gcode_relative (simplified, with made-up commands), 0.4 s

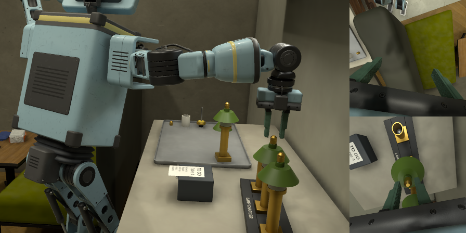R -23 -778 1077, 0 0 -100, 43 -90 0, 30. L 353 249 1213, 0 0 -100, 0 100 0, 110. Base. Camera -955 -1035 1382, 81 51 -28, 54 -84 4

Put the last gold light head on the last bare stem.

T1 G91 G1 X52.0 Y24.0 Z20.0 A-0.1 B-0.1 C5.7 S32.9
